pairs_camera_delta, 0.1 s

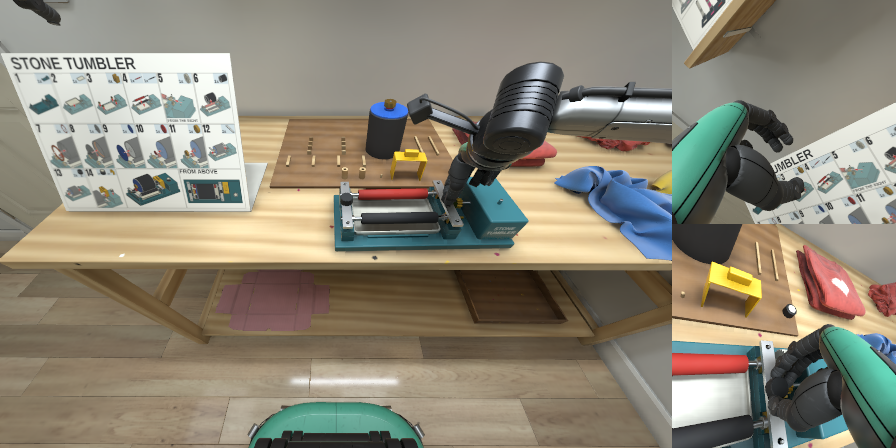R 222 -58 434, -1 65 76, 51 -65 56, 16, tips 13 28 124, 24 59 125, 5 58 125, -10 41 57, -22 41 52. L -335 -270 259, -9 20 98, 15 97 -18, 38, tips 15 -20 125, 24 -73 125, 6 -73 125, -10 -40 66, -21 -39 59. Base. Head 0 34. Camera 374, 0 -65 -76

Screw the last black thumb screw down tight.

R: position x=-2 y=+0 z=+1 rotation rx=-0.2 ry=+4.9 rz=+5.2 grip=-15 thumb thumb_x=+6 thumb_y=+23 thumb_z=-8 index index_x=-2 index_y=-12 index_z=-5 middle middle_x=+0 middle_y=-10 middle_z=-6 ring ring_x=-1 ring_y=+1 ring_z=-1 little little_x=+0 little_y=+1 little_z=-1 | L: position x=-1 y=+0 z=+0 rotation rx=+0.0 ry=+0.1 rz=+0.0 grip=-1 thumb thumb_x=+0 thumb_y=+0 thumb_z=+0 index index_x=+0 index_y=+0 index_z=+0 middle middle_x=+0 middle_y=+0 middle_z=+0 ring ring_x=+0 ring_y=+0 ring_z=+0 little little_x=+0 little_y=+0 little_z=+0 | base forward=+0 left=+0 turn_left=+0.0
